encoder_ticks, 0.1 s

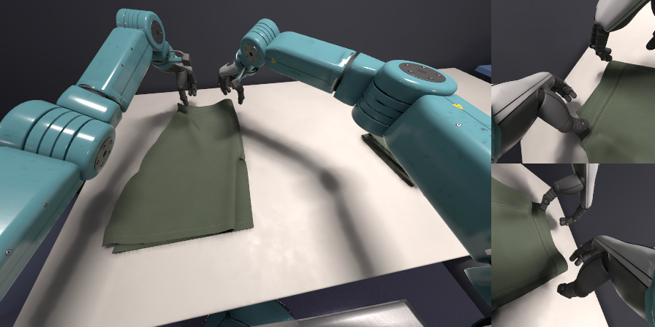R joints 109 12 -85 58 -111 52 -169, 765 -41 863, 21 -7 -97, 79 60 13, 55, tips 15 12 124, 21 82 125, 4 82 125. L joints 100 0 -34 33 34 -76 5, 780 109 862, -7 2 -100, -96 25 7, 53, tips 16 -14 124, 21 -81 125, 4 -83 125. Torso joints 123. Base. Head -8 52. Camera 231 -10 1164, 61 -8 -79, -14 -99 0
3286,2189,1082,2705,789,2645,124,55,15,12,124,21,82,125,4,82,125,3185,2043,1656,2425,2430,1186,2101,53,16,-14,124,21,-81,125,4,-83,125,123,0,0,2048,1958,2640

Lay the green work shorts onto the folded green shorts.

3263,2189,1071,2706,765,2612,138,54,15,12,124,21,82,125,4,82,125,3198,2017,1660,2334,2433,1237,2067,52,15,-13,124,21,-81,125,4,-81,125,123,0,0,2048,1958,2640
